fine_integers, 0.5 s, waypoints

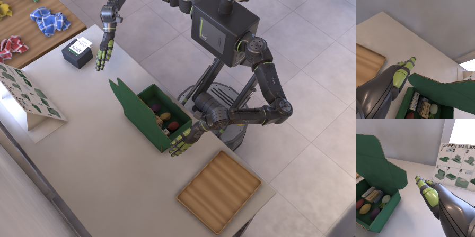R 485 -259 1000, -8 59 -80, 100 5 -6, 29, tips 55 104 75, 26 141 100, 4 154 102, -18 145 97, -40 123 85. L 568 232 1039, 12 -86 -50, -78 -39 49, 28, tips 56 -104 74, 26 -140 101, 4 -153 102, -17 -145 98, -40 -120 89. Base. Camera 1124 794 2506, -36 -35 -87, -72 70 1
48456,-25899,99955,-17997,-18626,-5254,2866,5506,10369,7457,2639,14109,10007,442,15362,10187,-1759,14516,9739,-4008,12263,8497,56784,23222,103918,19791,-8736,6651,2757,5551,-10428,7400,2615,-14047,10077,429,-15324,10199,-1746,-14516,9756,-3965,-12008,8877,0,0,0

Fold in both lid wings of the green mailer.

50840,-22231,101621,-19346,-14296,-6174,2872,5566,10374,7432,2684,14384,9602,386,15313,10171,-1743,14520,9734,-3991,12230,8572,56787,23217,103915,19780,-8735,6660,2855,5550,-10420,7504,2682,-14287,9718,441,-15337,10147,-1761,-14489,9778,-3958,-12236,8582,0,-7,-1
